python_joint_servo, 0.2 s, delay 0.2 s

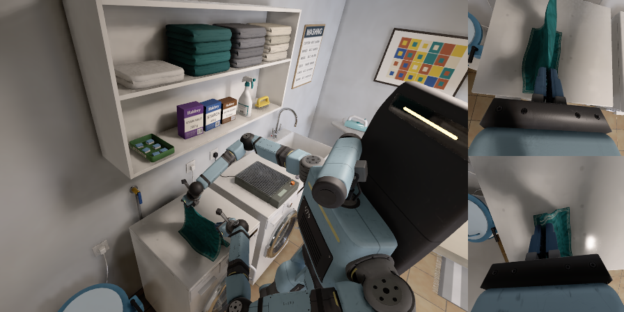R joints 78 56 -103 95 55 -68 -83, 631 -439 202, 29 -29 -91, -71 -71 0, 5. L joints 61 -6 -100 88 12 -58 -109, 463 -273 206, 56 -56 -62, -71 -71 0, 5. Torso joints 506. Camera 528 571 1203, -11 -83 -55, -99 8 8
right.servo_j([1.363, 0.976, -1.804, 1.665, 0.954, -1.194, -1.451])
right.gripper.move(0.005)
left.servo_j([1.059, -0.112, -1.741, 1.538, 0.217, -1.011, -1.902])
left.gripper.move(0.005)
torso.move(0.506)

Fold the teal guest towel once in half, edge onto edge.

right.servo_j([1.433, 0.831, -1.740, 1.572, 1.041, -1.313, -1.482])
right.gripper.move(0.002)
left.servo_j([1.184, 0.036, -1.681, 1.653, 0.362, -0.981, -1.979])
left.gripper.move(0.004)
